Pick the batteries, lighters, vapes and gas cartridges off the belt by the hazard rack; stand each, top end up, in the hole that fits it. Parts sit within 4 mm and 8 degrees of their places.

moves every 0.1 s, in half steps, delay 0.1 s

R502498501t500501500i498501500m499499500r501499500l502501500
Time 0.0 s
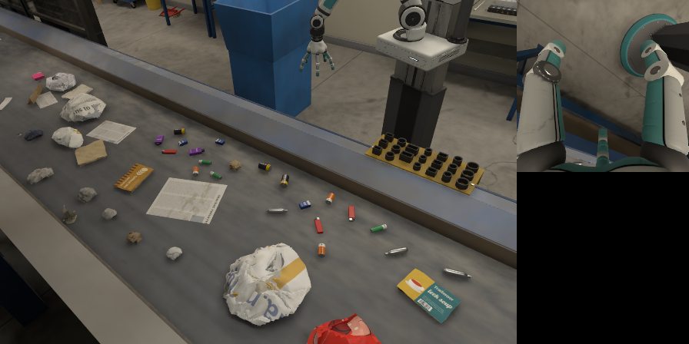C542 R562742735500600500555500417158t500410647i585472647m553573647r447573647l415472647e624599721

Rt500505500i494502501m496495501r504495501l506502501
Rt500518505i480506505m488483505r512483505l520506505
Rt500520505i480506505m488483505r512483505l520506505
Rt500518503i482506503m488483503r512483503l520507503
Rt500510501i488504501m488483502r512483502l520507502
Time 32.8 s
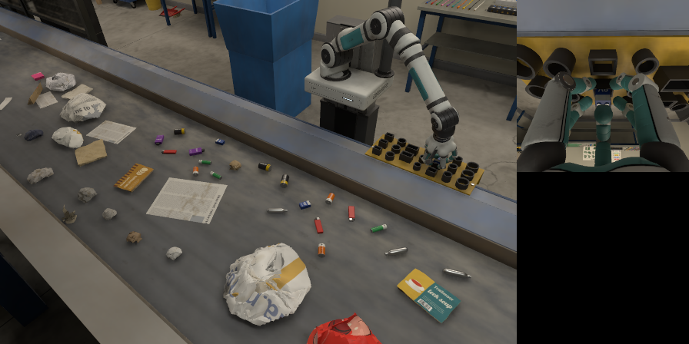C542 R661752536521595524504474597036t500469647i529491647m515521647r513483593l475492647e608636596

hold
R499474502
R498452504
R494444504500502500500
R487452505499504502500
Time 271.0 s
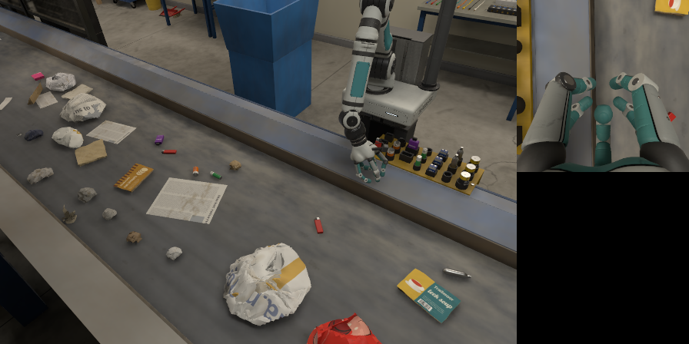C542 R592756520538586465409542505036t500469647i529490647m515521647r513483593l475492647e592613584

R384552494481546489500
R384552494480546491500
R385550496480546491500
R389550498479544493500
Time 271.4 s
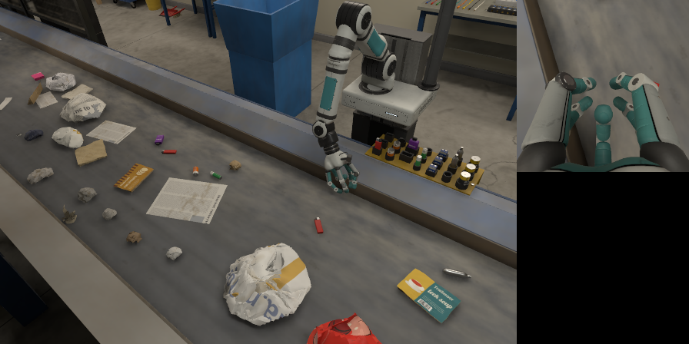C542 R566767517530576443420552528036t500469647i529490647m515521647r513483593l475492647e573624580

R401546501480540495500
R419538500484534497500
R441526500489524500500
R463518499493516501500
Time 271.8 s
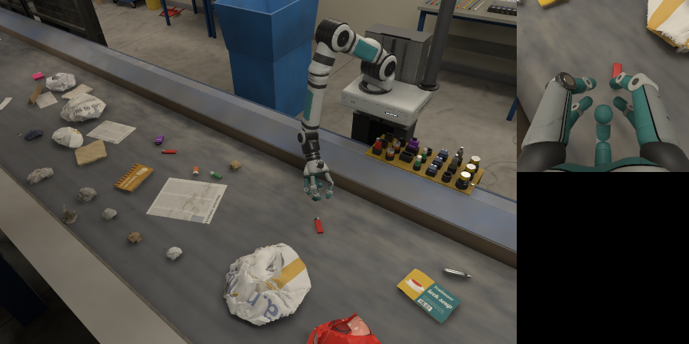C542 R543777517514566427433561543036t500469647i529490647m515521647r513483593l475492647e557637580

R483508499
hold
hold
hold
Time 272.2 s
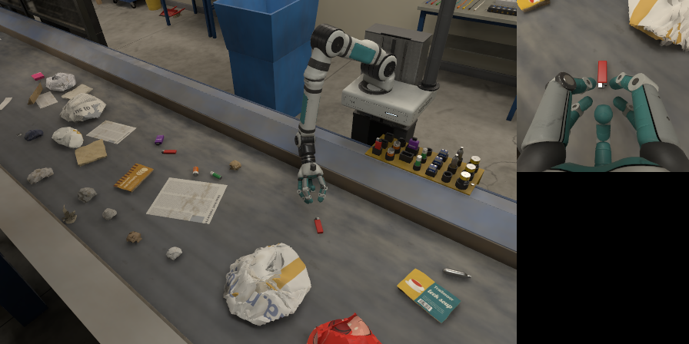C542 R538779516508564424436562545036t500469647i529490647m515521647r513483593l475492647e554641580

hold
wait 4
R503498503
hold
R502498501500502500500
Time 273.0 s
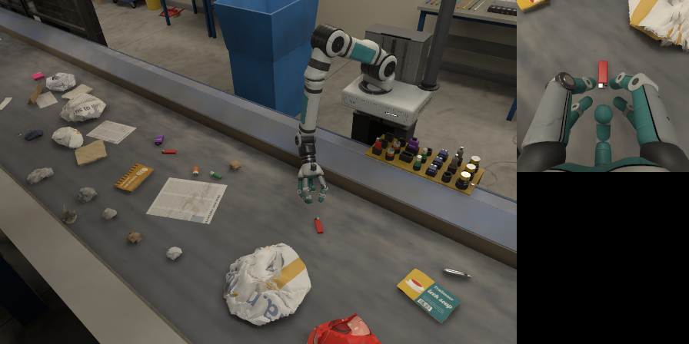C542 R538779516508564424436562545036t500469647i529490647m515521647r513483593l475492647e555641580

hold
hold
R503504484
R503512464
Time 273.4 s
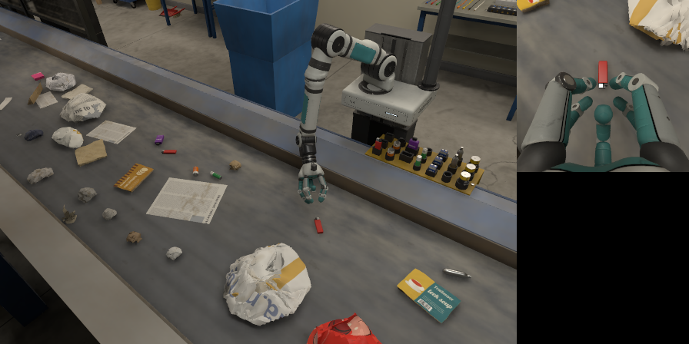C542 R538779516508564424436562546036t500469647i529490647m515521647r513483593l475492647e555641580

R506522448
R507528442500502500500
R506530452
R505530469
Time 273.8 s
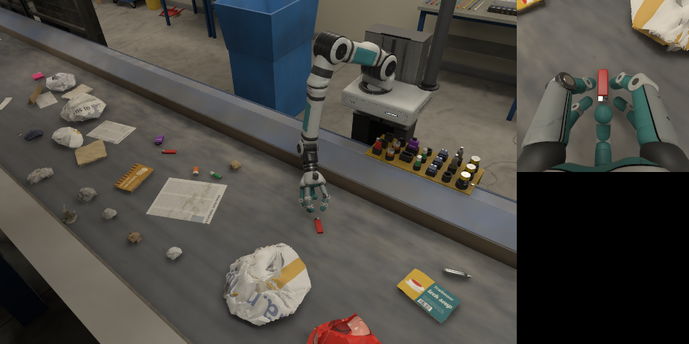C542 R539784506507564424437562546036t500469647i529490647m515521647r513483593l475492647e556646573

R501530487
R499528497
R499522502
R501514503
